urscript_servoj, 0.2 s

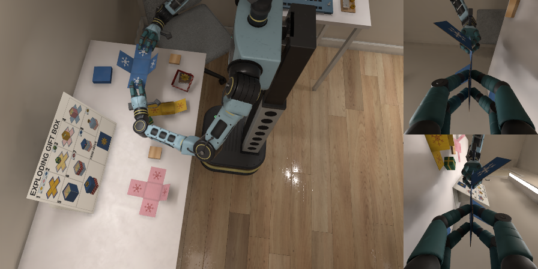R joints 57 49 -94 79 12 46 46, 520 -90 946, 27 96 -7, 0 7 100, 0, tips 19 -5 130, 19 6 131, -19 5 131, -19 -6 130. L joints 17 34 -32 77 138 -54 -102, 517 91 939, 32 -95 1, -5 -2 -100, 0, tips 19 5 130, 19 -6 131, -19 -7 131, -19 5 131. Torso joints 754. Base. Camera 165 760 2118, 3 -37 -93, -99 -13 2
servoj([0.9926, 0.8608, -1.6408, 1.3723, 0.2081, 0.8063, 0.8100]) # right
rq_move(255) # right
set_thumb([0.019, -0.005, 0.130]) # right
set_index([0.019, 0.006, 0.131]) # right
set_middle([-0.019, 0.005, 0.131]) # right
set_ring([-0.019, -0.006, 0.130]) # right
servoj([0.2952, 0.5900, -0.5594, 1.3514, 2.4005, -0.9464, -1.7818]) # left
rq_move(255) # left
set_thumb([0.019, 0.005, 0.130]) # left
set_index([0.019, -0.006, 0.131]) # left
set_middle([-0.019, -0.007, 0.131]) # left
set_ring([-0.019, 0.005, 0.131]) # left
set_torso([0.754])
set_base([0.000, 0.000, 0.0000])

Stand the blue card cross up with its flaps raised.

servoj([0.9930, 0.8617, -1.6413, 1.3727, 0.2081, 0.8063, 0.8113]) # right
set_thumb([0.018, 0.007, 0.125]) # right
set_index([0.019, -0.017, 0.117]) # right
set_middle([-0.019, -0.017, 0.117]) # right
set_ring([-0.019, 0.013, 0.120]) # right
servoj([0.3183, 0.6559, -0.5979, 1.4381, 2.3342, -0.8751, -1.6973]) # left
set_thumb([0.019, -0.007, 0.123]) # left
set_index([0.019, 0.018, 0.118]) # left
set_middle([-0.019, 0.014, 0.119]) # left
set_ring([-0.019, -0.018, 0.118]) # left
set_base([0.000, 0.000, 0.0002])
